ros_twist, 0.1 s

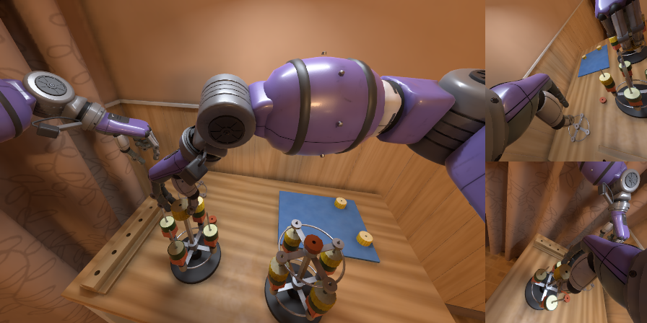R 352 123 262, 0 0 -100, 34 94 -1, 31, tips 15 24 124, 24 69 125, 6 71 125, -10 43 56. L 524 262 261, 13 -10 -99, -36 92 -14, 10, tips 15 -29 124, 15 -65 125, 7 -43 74, -10 -40 66. Base. Camera 116 0 532, 82 0 -57, 0 -100 0

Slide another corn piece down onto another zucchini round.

right_twist: {linear: {x: -0.050, y: 0.064, z: -0.035}, angular: {x: 0.00, y: 0.00, z: 0.00}}
right_gripper: {position: 0.016}
right_thumb: {thumb_x: 0.000, thumb_y: 0.000, thumb_z: 0.000}
right_index: {index_x: 0.000, index_y: 0.000, index_z: 0.000}
right_middle: {middle_x: 0.000, middle_y: 0.000, middle_z: 0.000}
right_ring: {ring_x: 0.000, ring_y: 0.000, ring_z: 0.000}
left_twist: {linear: {x: 0.000, y: 0.000, z: 0.000}, angular: {x: 0.00, y: 0.00, z: 0.00}}
left_gripper: {position: 0.010}
left_thumb: {thumb_x: 0.000, thumb_y: 0.000, thumb_z: 0.000}
left_index: {index_x: 0.000, index_y: 0.000, index_z: 0.000}
left_middle: {middle_x: 0.000, middle_y: 0.000, middle_z: 0.000}
left_ring: {ring_x: 0.000, ring_y: 0.000, ring_z: 0.000}
cmd_vel: {linear: {x: 0.000, y: 0.000}, angular: {z: 0.00}}
